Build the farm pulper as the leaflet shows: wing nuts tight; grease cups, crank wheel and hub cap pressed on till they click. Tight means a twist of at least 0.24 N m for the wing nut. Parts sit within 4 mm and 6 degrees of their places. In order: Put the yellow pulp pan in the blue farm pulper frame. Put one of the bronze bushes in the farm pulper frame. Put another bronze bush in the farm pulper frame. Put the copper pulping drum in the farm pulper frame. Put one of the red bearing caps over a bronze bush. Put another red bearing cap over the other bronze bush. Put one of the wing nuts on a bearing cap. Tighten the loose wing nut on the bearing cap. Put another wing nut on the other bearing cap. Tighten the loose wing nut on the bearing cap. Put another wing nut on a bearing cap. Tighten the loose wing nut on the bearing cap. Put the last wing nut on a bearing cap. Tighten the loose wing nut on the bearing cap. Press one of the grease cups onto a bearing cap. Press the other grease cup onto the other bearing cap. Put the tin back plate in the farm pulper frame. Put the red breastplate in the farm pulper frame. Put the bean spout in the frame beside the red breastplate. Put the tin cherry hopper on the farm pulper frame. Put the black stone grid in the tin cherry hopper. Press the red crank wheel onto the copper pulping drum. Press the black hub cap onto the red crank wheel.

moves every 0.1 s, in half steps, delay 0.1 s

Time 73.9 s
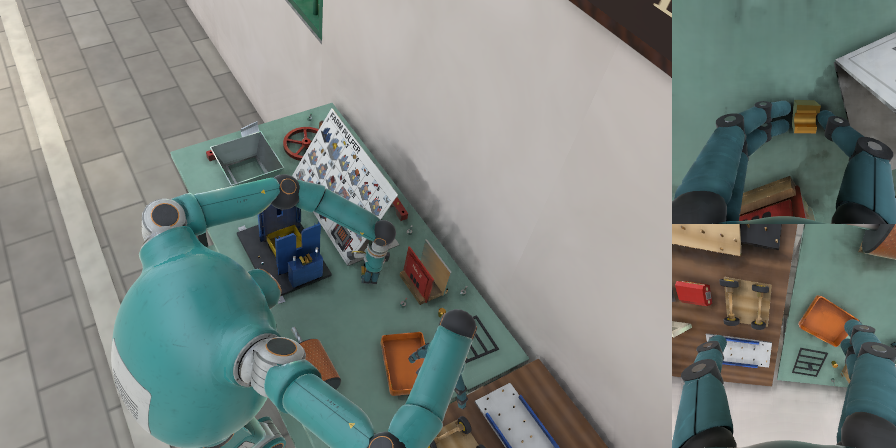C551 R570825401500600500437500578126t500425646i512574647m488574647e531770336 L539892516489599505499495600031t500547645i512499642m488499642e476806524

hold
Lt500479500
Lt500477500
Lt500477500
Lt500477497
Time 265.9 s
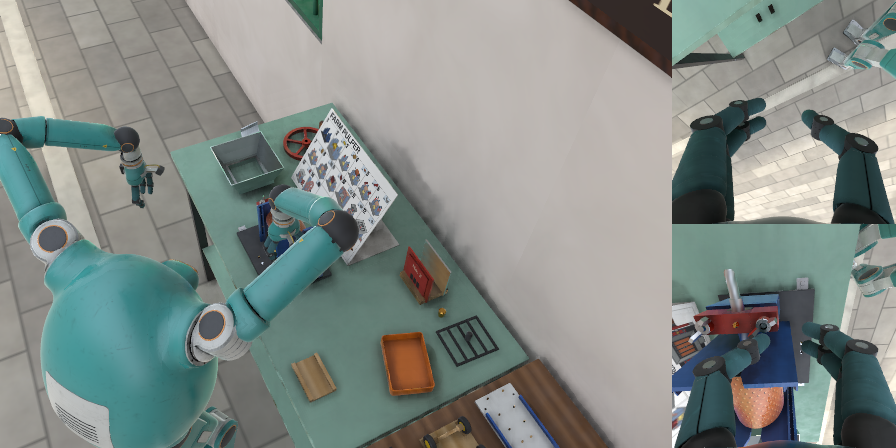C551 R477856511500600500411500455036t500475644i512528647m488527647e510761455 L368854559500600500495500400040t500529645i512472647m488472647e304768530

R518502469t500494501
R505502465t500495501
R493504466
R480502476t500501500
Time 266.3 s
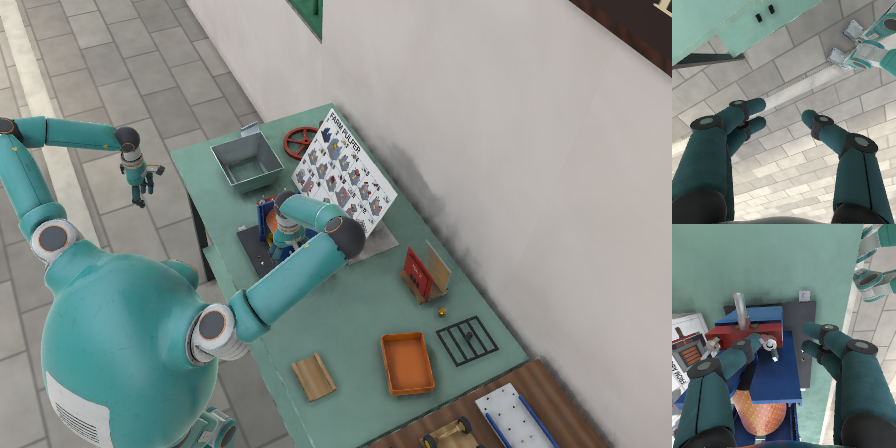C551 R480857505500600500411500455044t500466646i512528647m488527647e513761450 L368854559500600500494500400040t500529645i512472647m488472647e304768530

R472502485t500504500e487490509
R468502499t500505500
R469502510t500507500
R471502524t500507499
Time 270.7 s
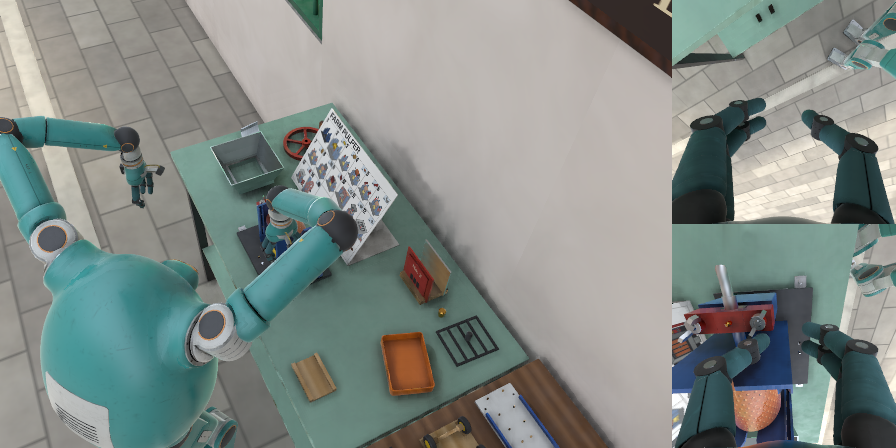C551 R475858511500600500411500455035t500475645i512528647m488528647e510762456 L368854559500600500495500400040t500529645i512472647m488472647e304768530

Rt500494501
Rt500494501
hold
hold
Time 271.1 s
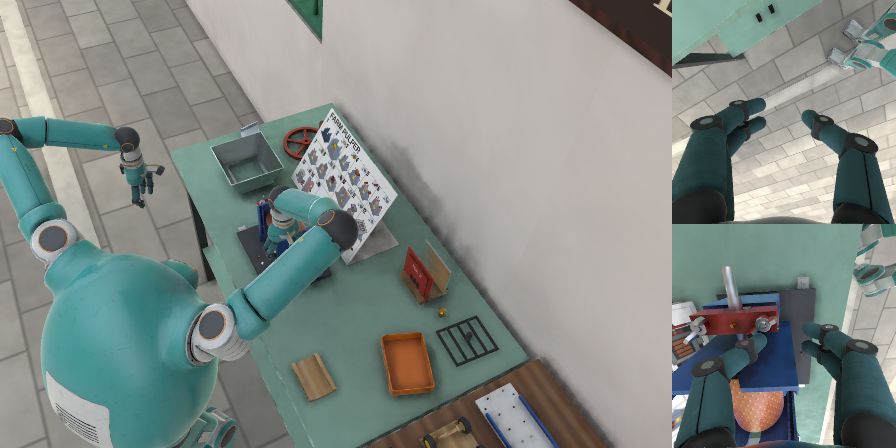C551 R476858511500600500411500455039t500471646i512528647m488528647e510762456 L368854559500600500495500400040t500529645i512472647m488472647e304768530

hold
Rt500497500
R505500498
R514500493
R521500487
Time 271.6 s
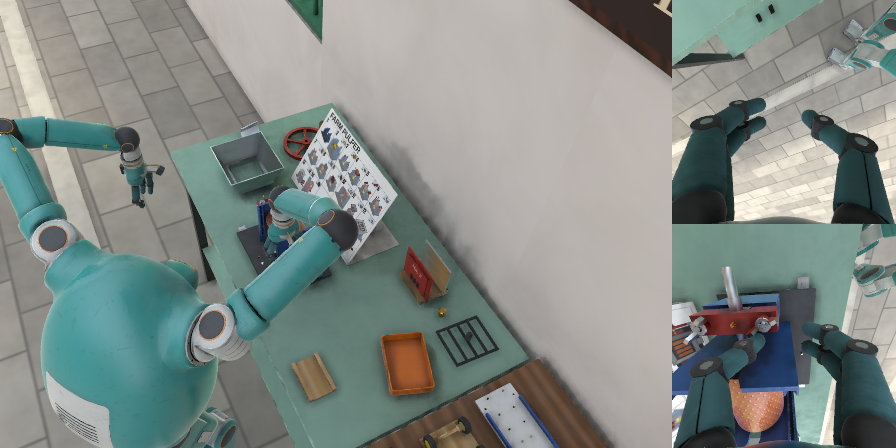C551 R477858511500600500411500455041t500470646i512528647m488528647e510762456 L368854559500600500495500400040t500529645i512472647m488472647e304768530

R518500480
R512500473t500499500
R502500470
R493500473t500502500
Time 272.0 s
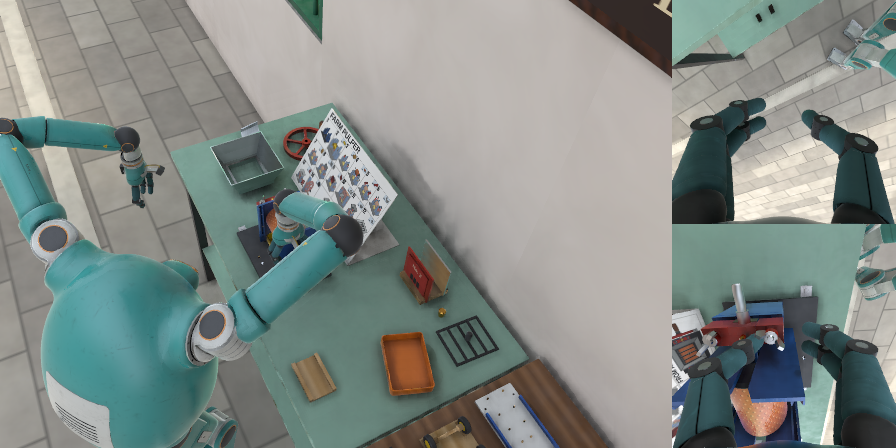C551 R480858508500600500411500455043t500468646i512528647m488528647e513762452 L368854559500600500495500400040t500529645i512472647m488472647e304768530

R485498476t500503500
R481498483t500505500
R478500490
R478500495t500507499
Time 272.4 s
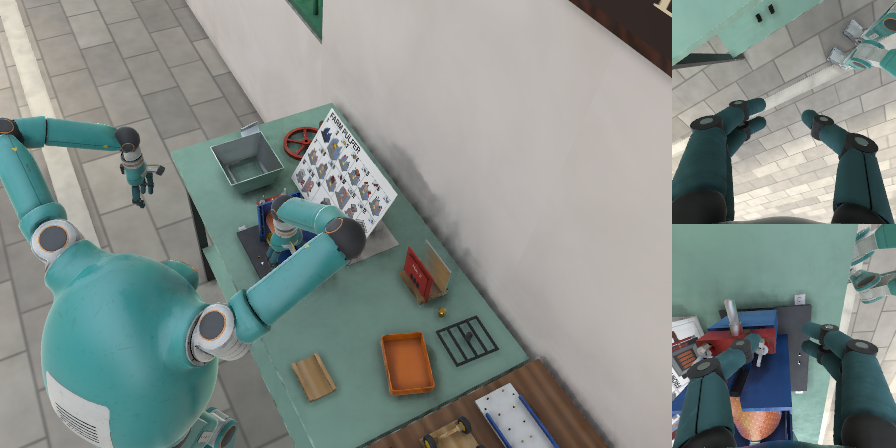C551 R478858503500600500411500455045t500466646i512528647m488528647e513761450 L368854559500600500495500400040t500529645i512472647m488472647e304768530

R478500499t500509499
R480500500t500511498e489494510
Rt500513498
Rt500514498
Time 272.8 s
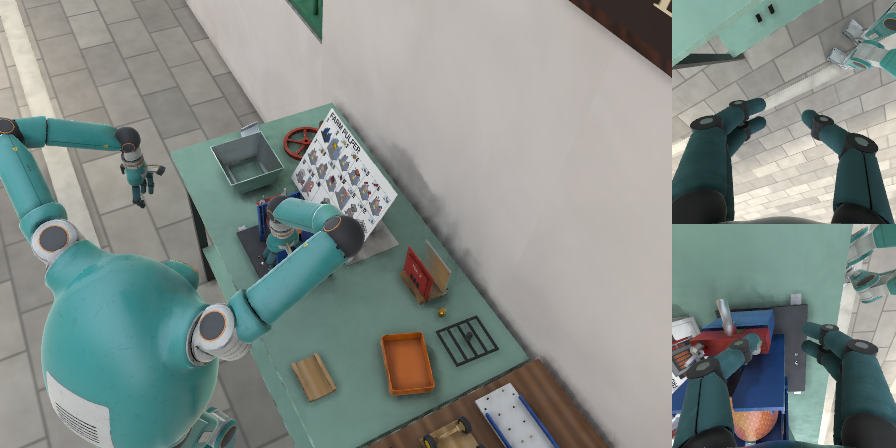C551 R476858503501600500410501456047t500464647i512528647m488528647e512760451 L368854559500600500494500400040t500529645i512472647m488472647e304768530

Rt500516497
Rt500517497
R491500500t500508498i500498500m500497499
R504498502t500513497i500492498m500492498
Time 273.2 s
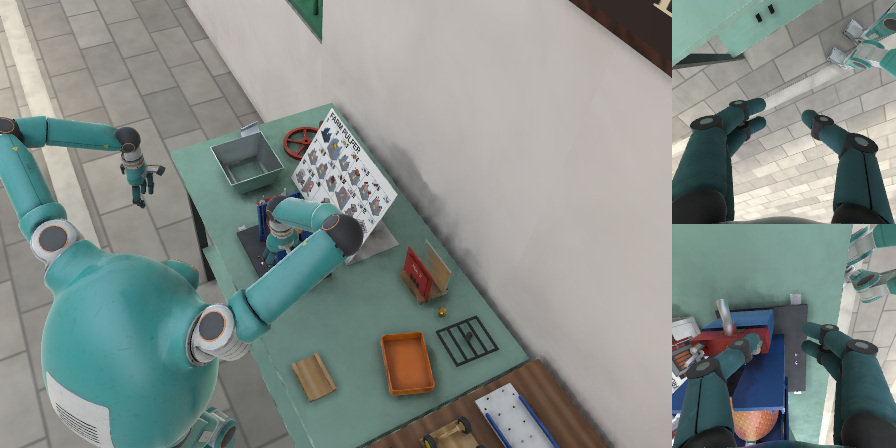C551 R476858503501600500410501456046t500464646i512528647m488528647e512759451 L368854559500600500494500400040t500529645i512472647m488472647e304768530

R509490500t500520494i500486496m500485496
R505472498t500523493i500485495m500484495
R498458499t500501501i500506502m500506502
R493454501m500512503
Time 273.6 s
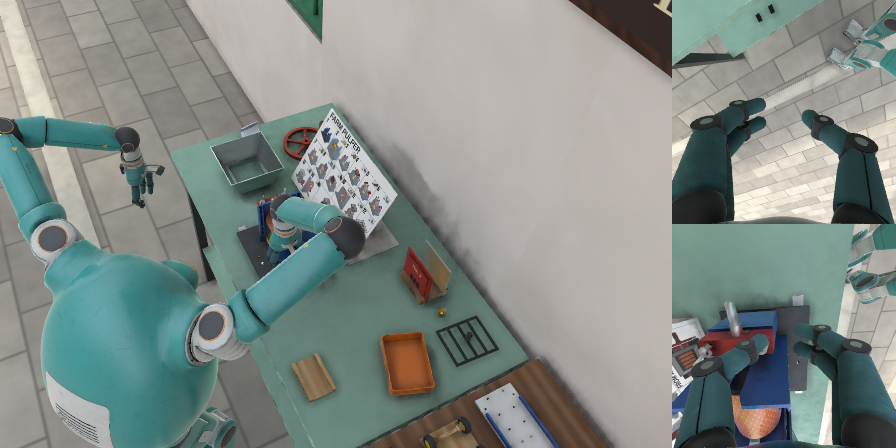C551 R478856502500600500410500456021t500477643i512516643m488515644e513759449 L368854559500600500495500400040t500529645i512472647m488472647e304768530

R511466500500498500500
R544490495501494498500t500495501m500506501e515498472
R573512489502488496500e525510463
R592524485503484497500e532518453
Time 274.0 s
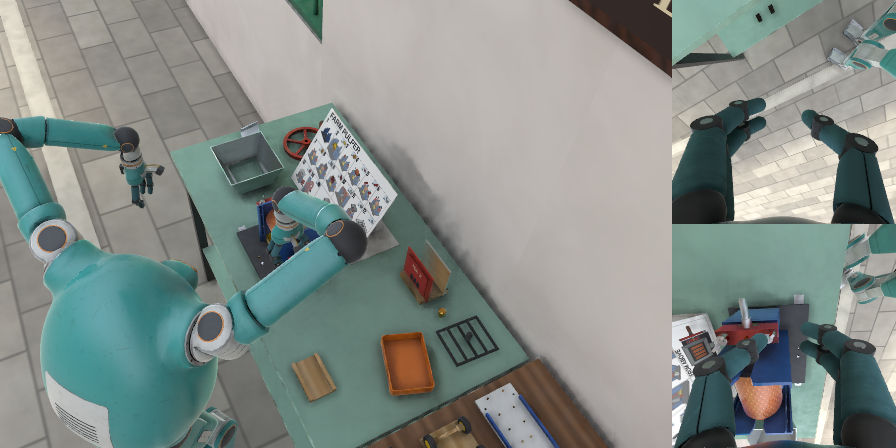C551 R482849502501600500411501453037t500473646i512526647m488526646e515757444 L368854559500600500495500400040t500529645i512472647m488472647e304768530

R602528482504480495500
R606528484504478495500
R602528487502478495500
R597526489502478495500e518518464
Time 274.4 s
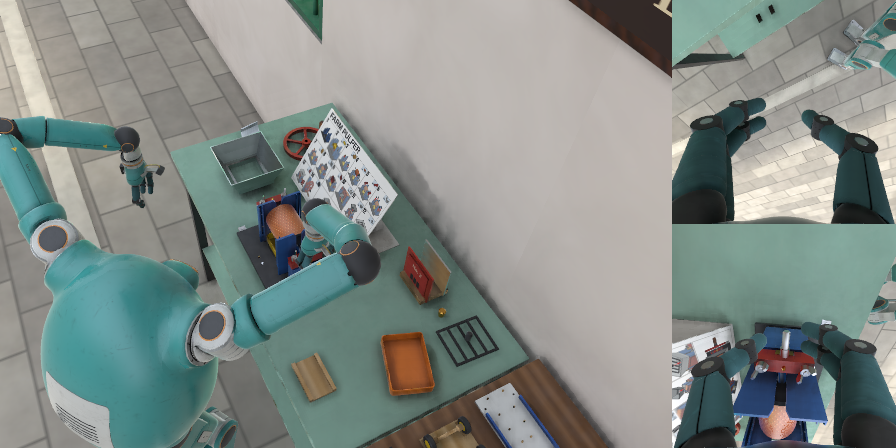C551 R503854498503600503419504442038t500472645i512527647m488527647e522762433 L368854559500600500495500400040t500529645i512472647m488472647e304768530

R587522491502482495500
R575518490502486495500
R555514490502492496500
R528504497
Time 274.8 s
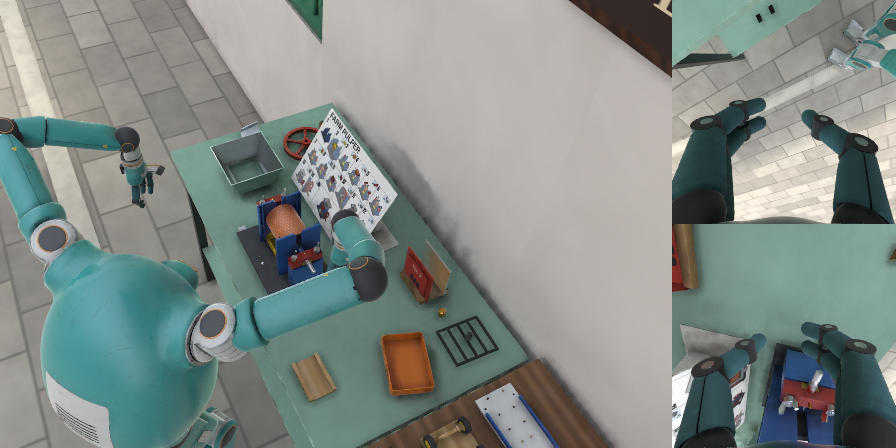C551 R522860496506600505428508431038t500472645i512527647m488527647e525767427 L368854559500600500495500400040t500529645i512472647m488472647e304768530

R506500501
hold
hold
hold
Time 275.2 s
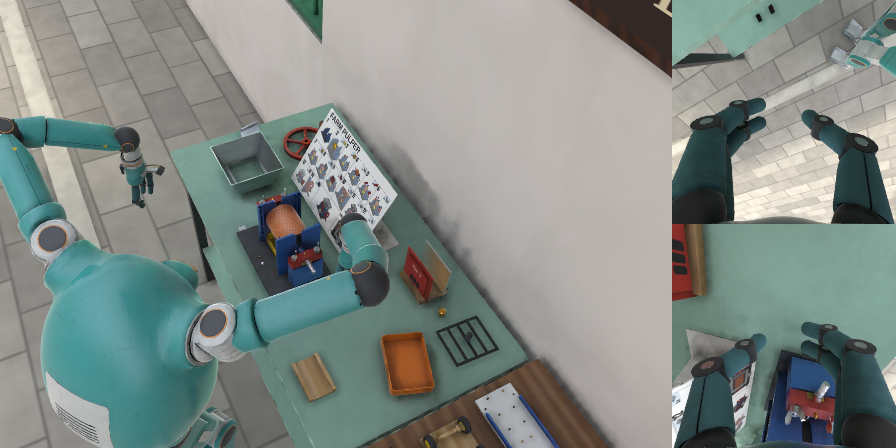C551 R525860495506600506429509430038t500472645i512527647m488527647e526767426 L368854559500600500495500400040t500529645i512472647m488472647e304768530

hold
B501496500
B503488501
B504480502
B506474502
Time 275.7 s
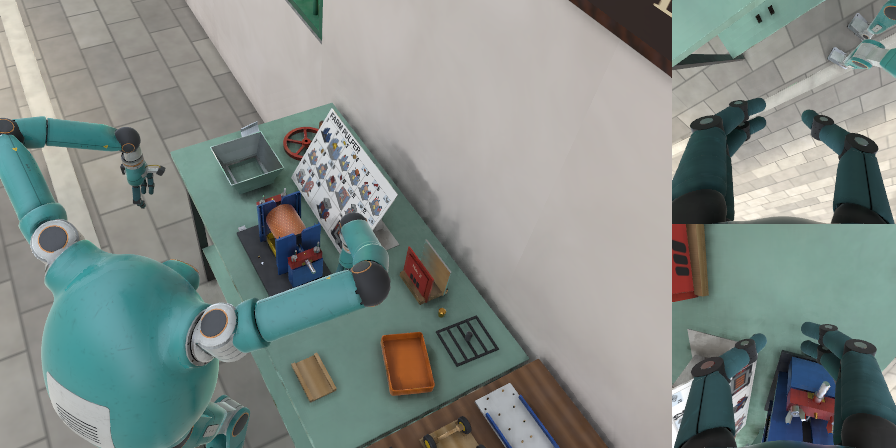C551 R526860495507600506429509430038t500472645i512527647m488527647e528767425 L369854559501600500495500400040t500529645i512472647m488472647e306768529

B507470502
B506471502
B505474502
B504481502
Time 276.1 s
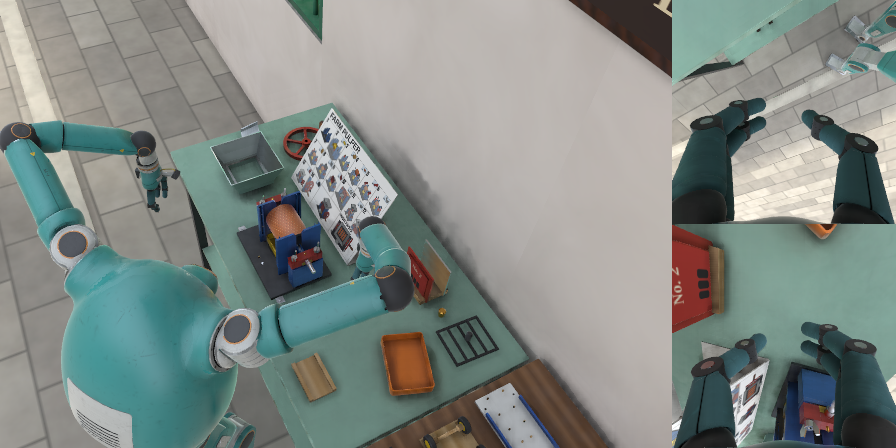C551 R539860492506600506429509430038t500472645i512527647m488527647e539767423 L381854555500600500495500400040t500529645i512472647m488472647e317768525

B503489501
hold
hold
hold
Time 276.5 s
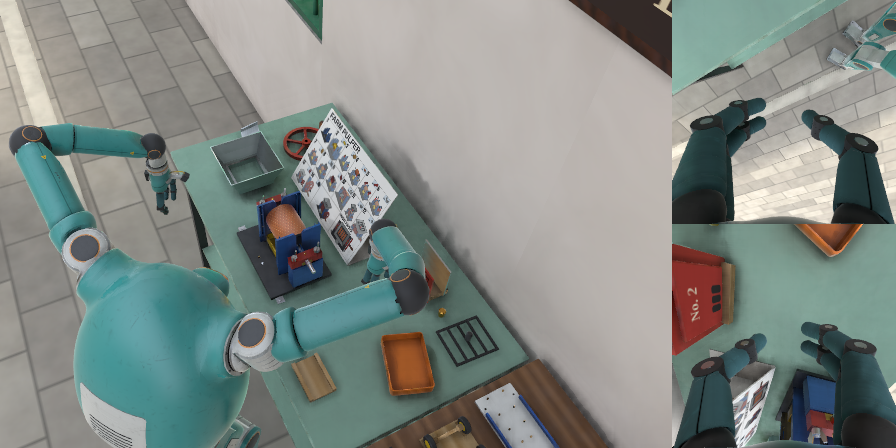C551 R544860491506600506429508430038t500472645i512527647m488527647e545767421 L386854553500600500496500400040t500529645i512472647m488472647e323768524

hold
R503502499
hold
hold
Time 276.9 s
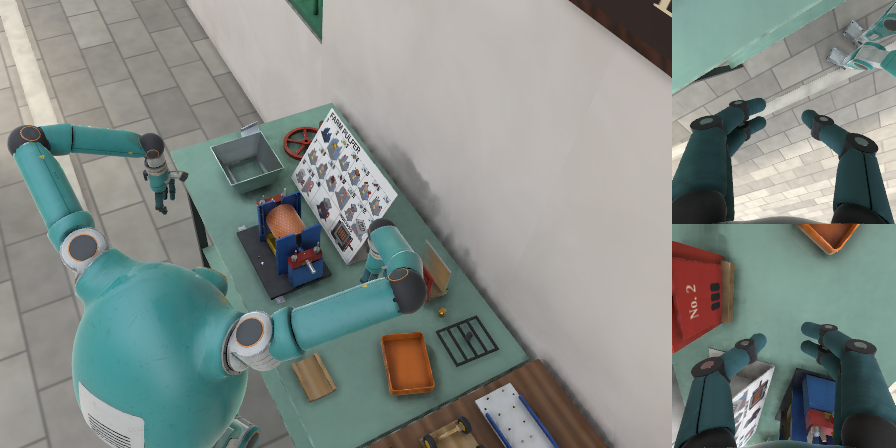C551 R544860491506600506429509430038t500472645i512527647m488527647e545767422 L386854553500600500496500400040t500529645i512472647m488472647e322768524

hold
R527494475
R559488452
R583492443
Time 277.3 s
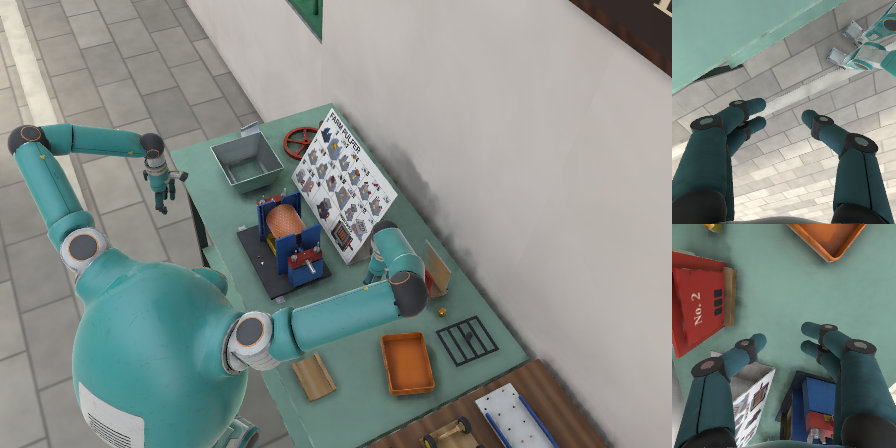C551 R547859488506600506429509430038t500472645i512527647m488527647e545768419 L386854553500600500496500400040t500529645i512472647m488472647e322768524

R595502450e508510453
R607514476e506516487
R617524504e506526527
R614532520e506538551
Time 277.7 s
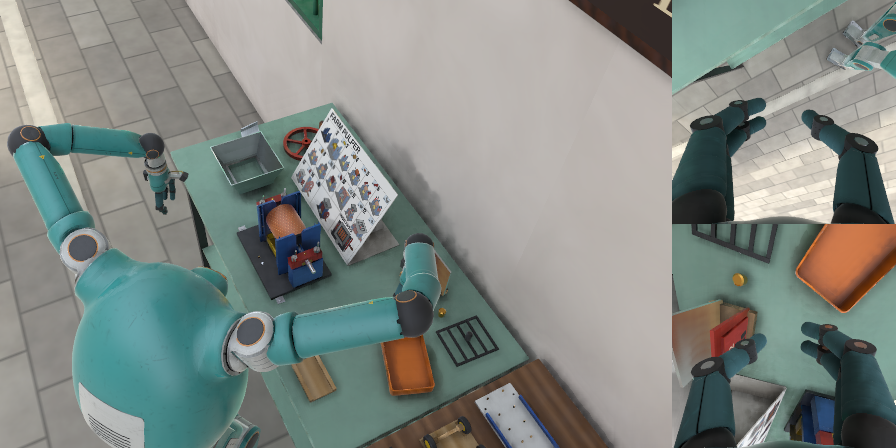C551 R569860480506600506429508430038t500472645i512527647m488527647e547770410 L386854553501600500496500400040t500529645i512472647m488472647e322768524

R603536524e502542558
R577548519
R548558515
R525556509
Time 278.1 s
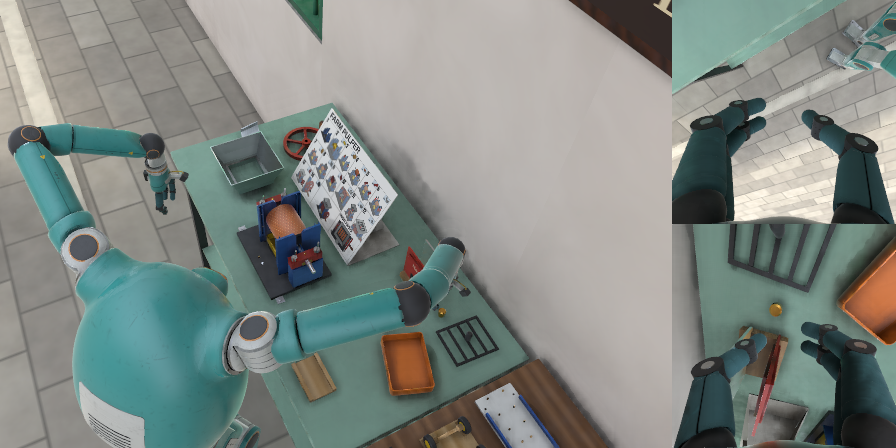C551 R588870484505600506429508430038t500472645i512527647m488527647e548779422 L386854553500600500496500400040t500529645i512472647m488472647e322768524

R510546502
R502524501
R500508500
hold
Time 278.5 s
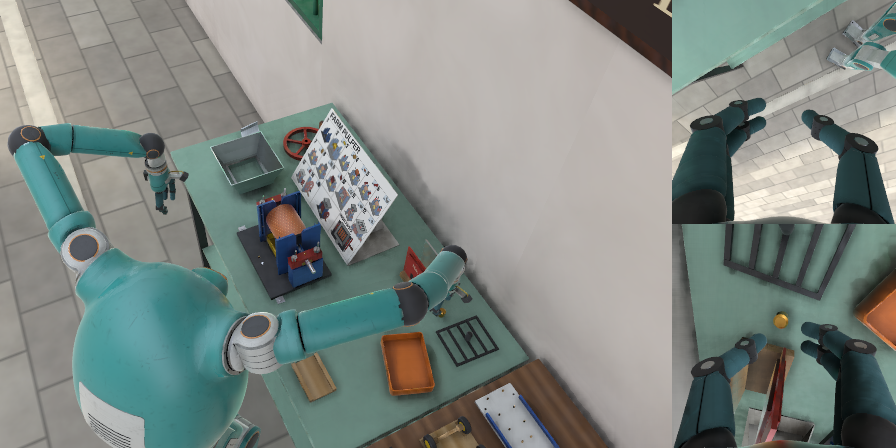C551 R590877484506600506429508430038t500472645i512527647m488527647e548786426 L386854553500600500496500400040t500529645i512472647m488472647e322768524

hold
R506530501
R513554501
R511552500
R506530501e495516511
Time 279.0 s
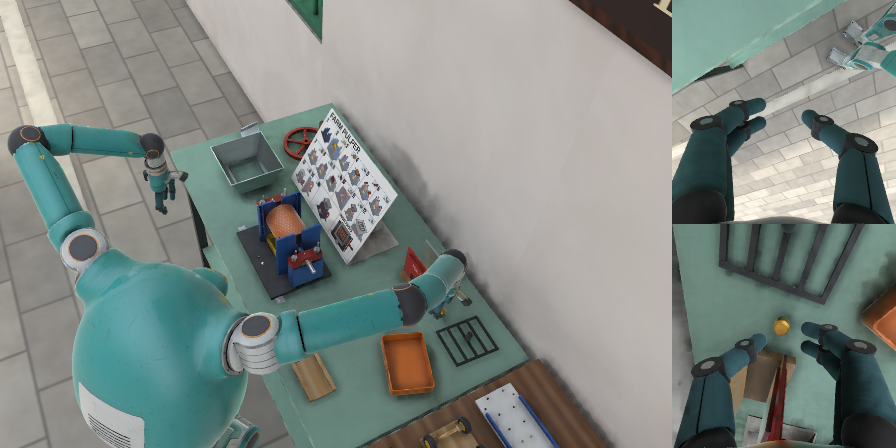C551 R592883484506600506429508430038t500472645i512527647m488527647e548791428 L386854553500600500496500400040t500529645i512472647m488472647e322768524

R500522500
R500522500
R498518499
hold
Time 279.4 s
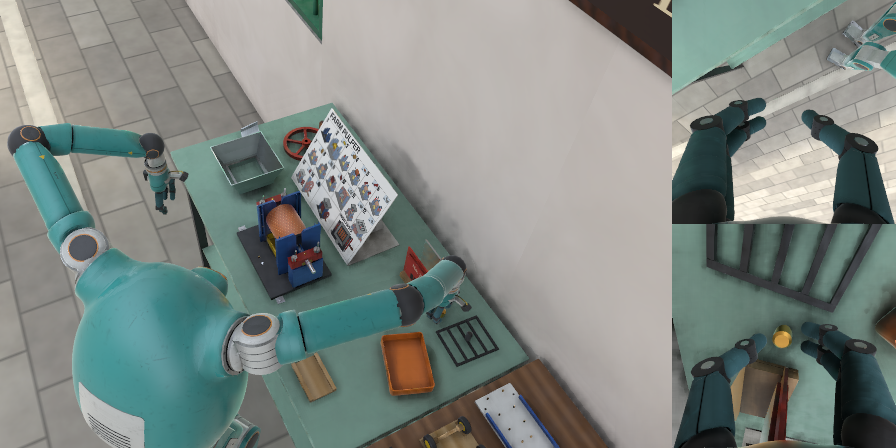C551 R592889484506600506429508430038t500472645i512527647m488527647e548795430 L386854553500600500496500400040t500529645i512472647m488472647e322768524

hold
hold
Rt500504500i500495500m500496500
Rt500505500i500494500m500495500
Rt500505500m500495500
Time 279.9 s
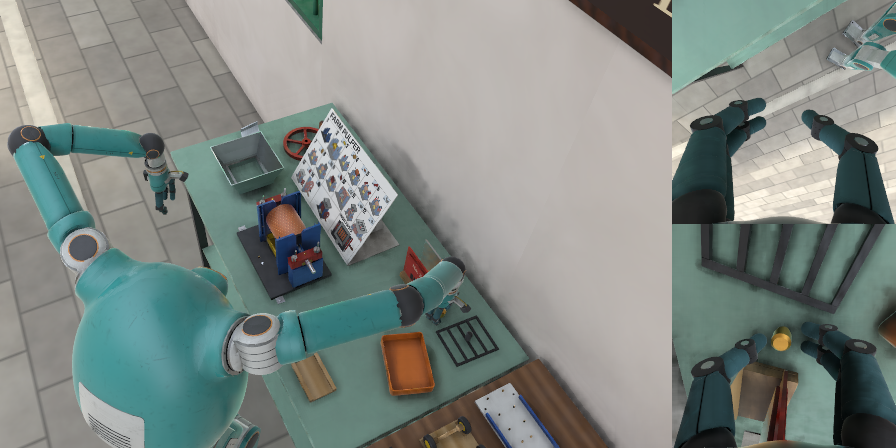C551 R592890484506600506429509430037t500472645i512526647m488526647e548795430 L386854553500600500496500400040t500529645i512472647m488472647e322768524

Rt500505500i500494500m500495500
Rt500505500i500494500m500495500
Rt500505500i500494500m500495500
Rt500505500i500494500m500495500
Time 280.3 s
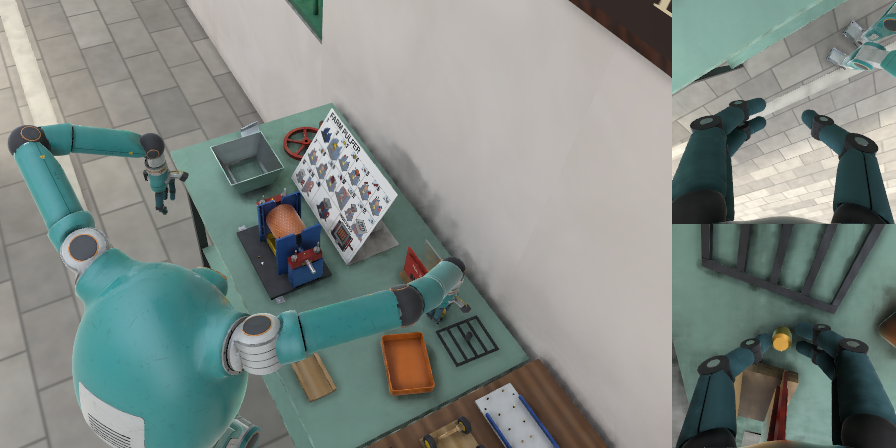C551 R592890484506600506429509430024t500479645i512519647m488520647e548795430 L386854553500600500496500400040t500529645i512472647m488472647e322768524

Rt500505500i500494500m500495500
Rt500505500i500494500m500495500
Rt500499500i500499499m500495500
Rt500502500i500497499m500499500
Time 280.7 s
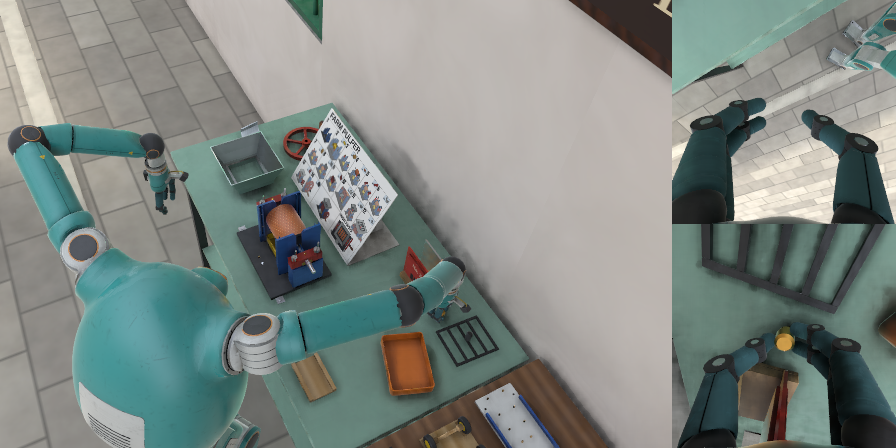C551 R592890484506600506429509430015t500483646i512514648m488515647e548795430 L386854553500600500496500400040t500529645i512472647m488472647e322768524

Rt500506498i500494498m500497499
Rt500511496i500492497m500495498
Rt500510496
R500498500i500492497
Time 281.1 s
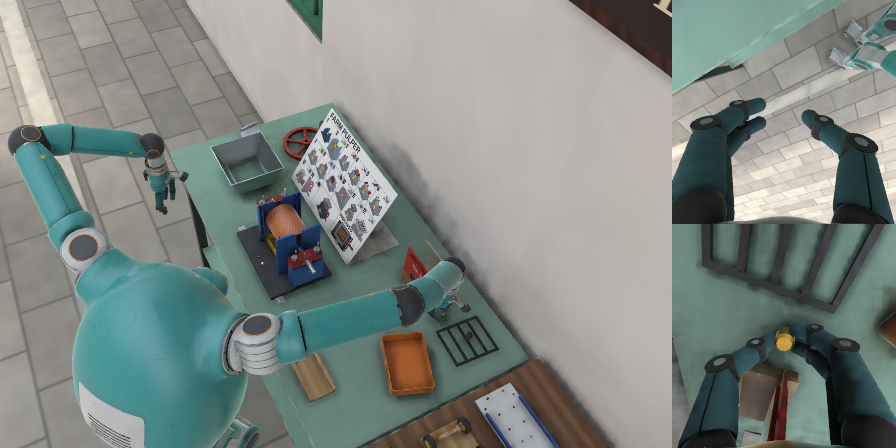C551 R592890484506600506429509430013t500484646i512514647m488514647e548795430 L386854553500600500496500400040t500529645i512472647m488472647e322768524

R502486501m500494498
R502474501
R502468501
R501470498
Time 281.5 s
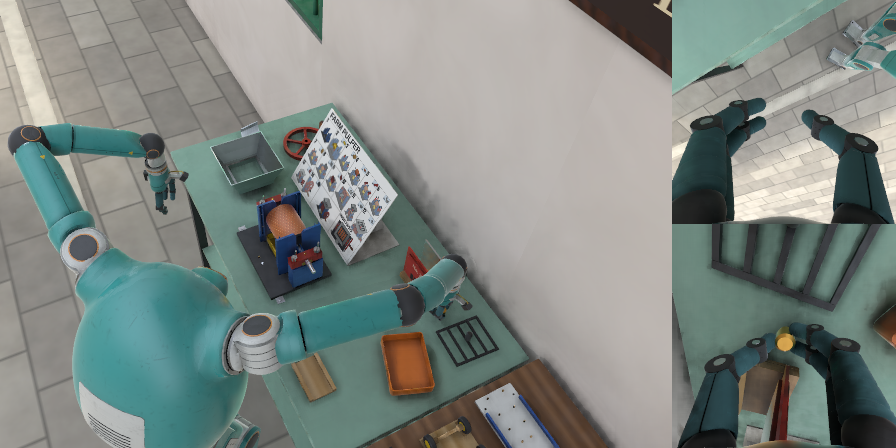C551 R593886485506600506429509430013t500484645i512514647m488514647e548793429 L386854553500600500496500400040t500529645i512472647m488472647e322768524

R501480498
R500494500
hold
hold
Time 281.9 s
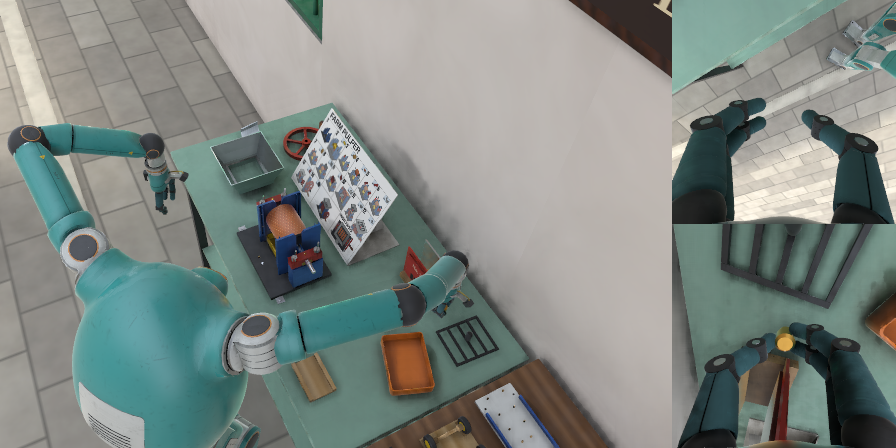C551 R593883484506600506429509430013t500484645i512514647m488514647e548791428 L386854553500600500496500400040t500529645i512472647m488472647e322768524

R484468493500496500500
R464434482500492500500e504434456
R442414474500488500500
R422416469499484502500t500510497i500490497m500493497
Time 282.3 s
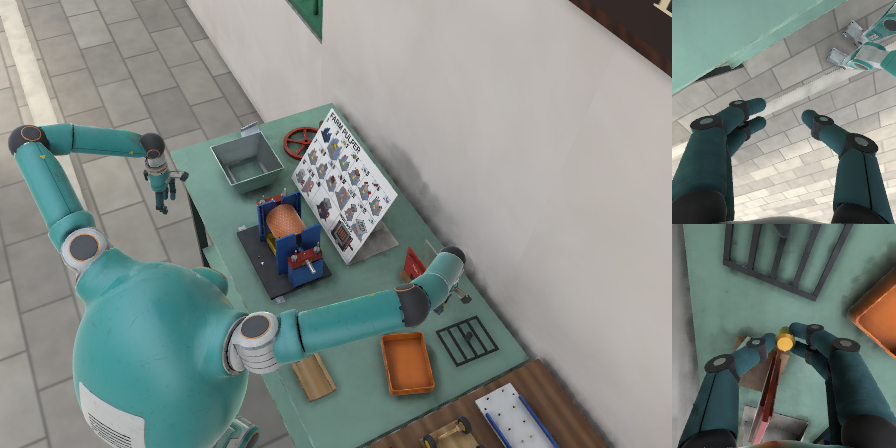C551 R588874482506600507432509427013t500484645i512514647m488513647e549784423 L386854553500600500496500400040t500529645i512472647m488472647e322768524

R408418472499480502500t500511496i500489496m500492497
R397424476499478502500
R390436492499478502500e491462457
R383448511499476502500e491468487
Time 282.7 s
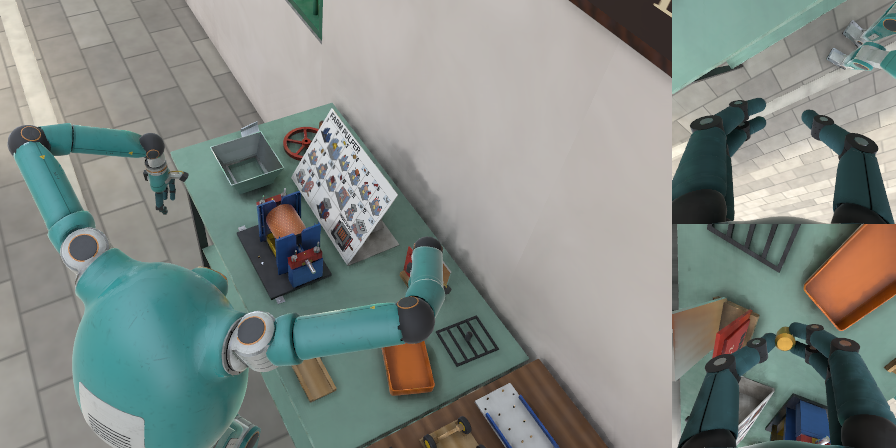C551 R567857477505600507444509418012t500484645i512514647m488513647e548772407 L386854553500600500496500400040t500529645i512472647m488472647e322768524

R382468533497474501500
R387484546497472501500
R391488556499472502500t500510496i500490496m500494497
R391488563500474500500t500508497i500491497m500495498e484480574
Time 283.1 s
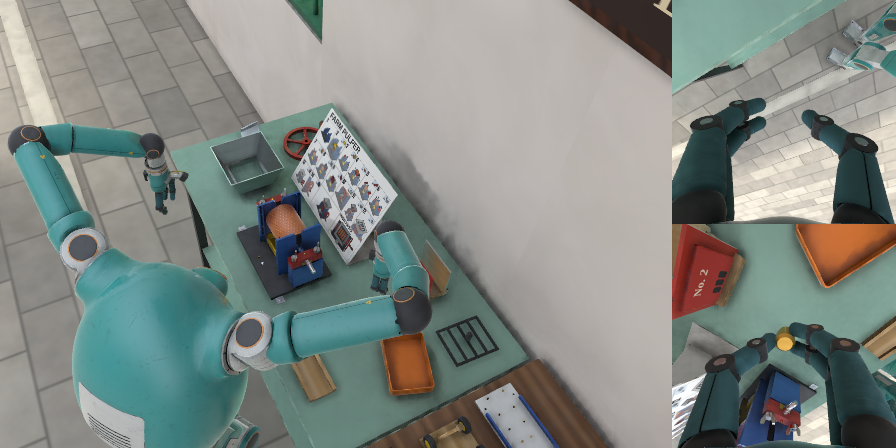C551 R543851485504600507461508408012t500484645i512514647m488513647e546766409 L386854553500600500496500400040t500529645i512472647m488472647e322768524

R389490562500476500500e476476583
R389494562501476503500e472484586
R386490563501476503500e465484587
R386492558500476500500
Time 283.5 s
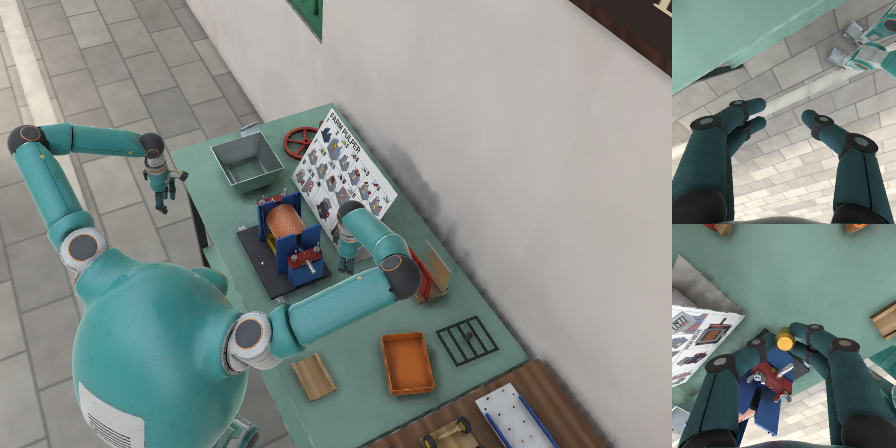C551 R519849499502600508478508403012t500484646i512514647m488513646e541762426 L386854553500600500496500400040t500529645i512472647m488472647e322768524

R388490559502480501500
R389506553502484501500e451498585
R412524539502488501500e457506571
R442532527e468512551
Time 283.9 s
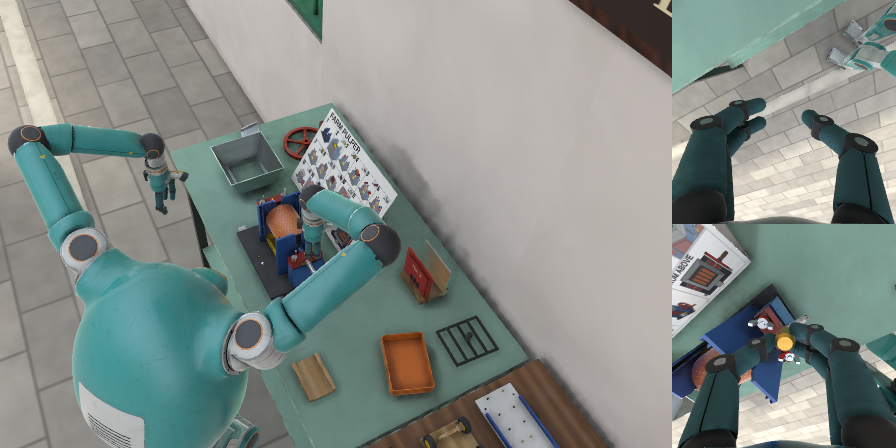C551 R495849511501600509492509401012t500484646i512514647m488513646e532761446 L386854553500600500496500400040t500529645i512472647m488472647e322768524

R473524512499498502500
R493508506
hold
hold
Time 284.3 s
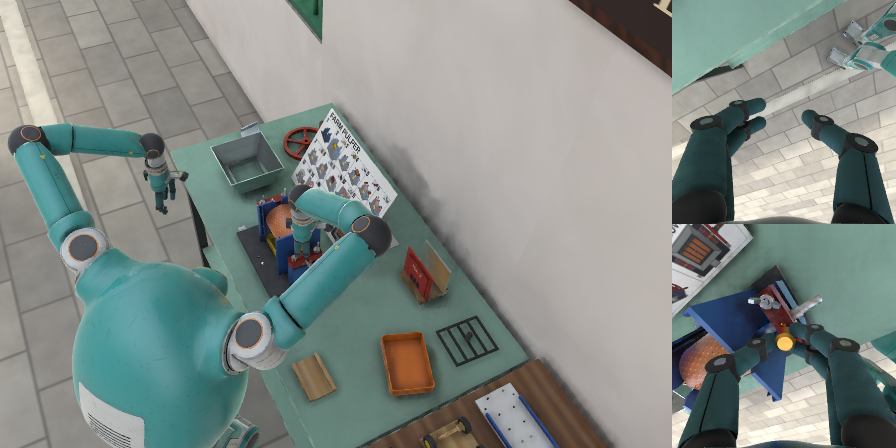C551 R490853513501600508494508401012t500484646i512514647m488513646e528763453 L386854553500600500496500400040t500529645i512472647m488472647e322768524

R505504504496500498500
R507508510493500497500
hold
R501502503
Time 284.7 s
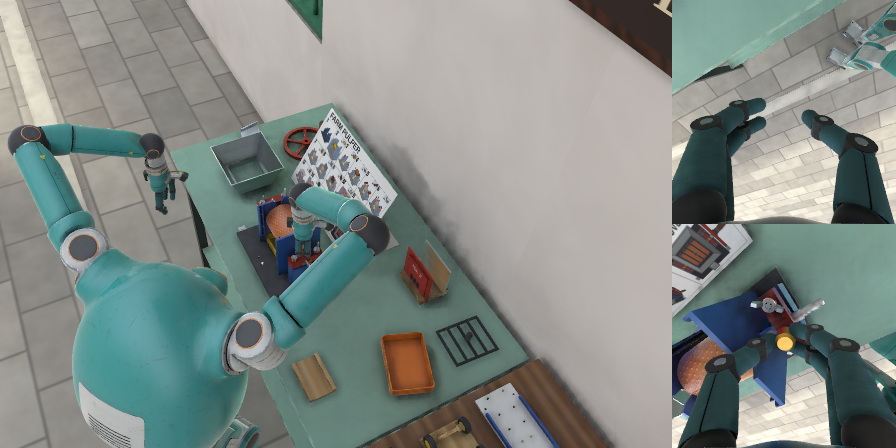C551 R490854515502600505494505400012t500484646i512514647m488513646e527764455 L386854553500600500496500400040t500529645i512472647m488472647e322768524

R502500501501500498500
hold
hold
R498506499
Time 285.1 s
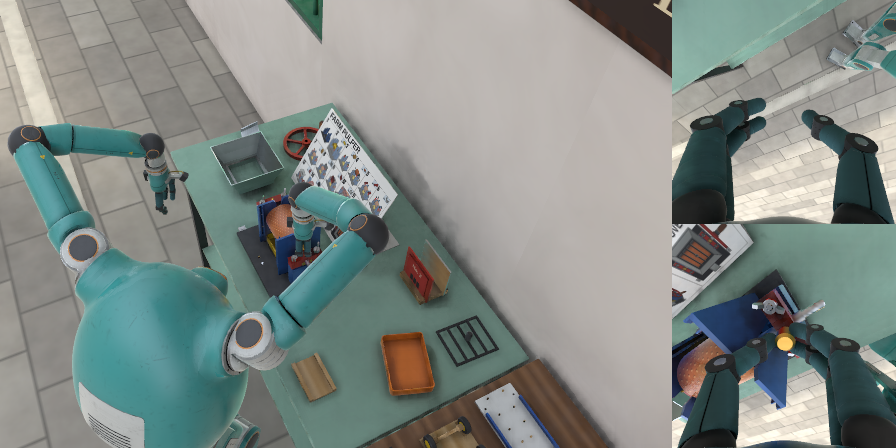C551 R491854515503600505494505400012t500484646i512514647m488513646e527764455 L386854553500600500496500400040t500529645i512472647m488472647e322768524

R498512499
R500512500
R500508500
hold
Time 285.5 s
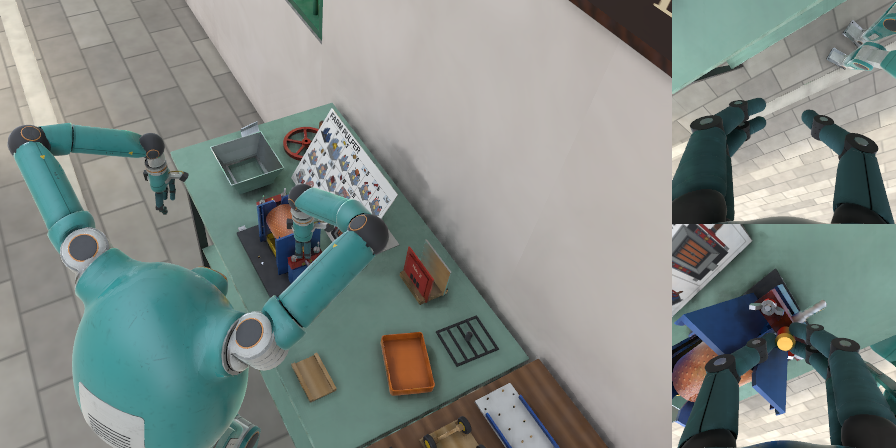C551 R491856515503600505494505400012t500484646i512514647m488513646e527765456 L386854553500600500496500400040t500529645i512472647m488472647e322768524

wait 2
Rt500504498i500495498m500497499
Rt500501500i500499500m500499500
Rt500499500i500502500m500502500
Rt500497500i500503500m500503500
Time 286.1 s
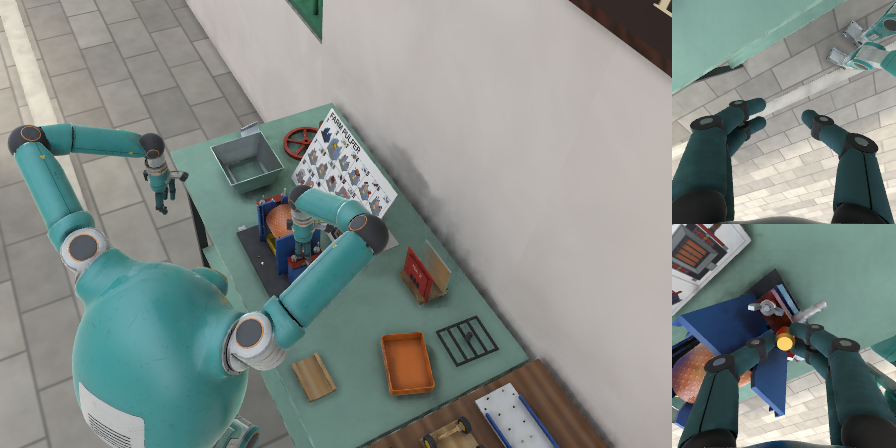C551 R491857515503600505494505400014t500483646i512514648m488514647e527765456 L386854553500600500496500400040t500529645i512472647m488472647e322768524

Rt500496500i500504500m500504500
Rt500494500i500507500m500506500
Rt500493500i500505499
Rt500493500
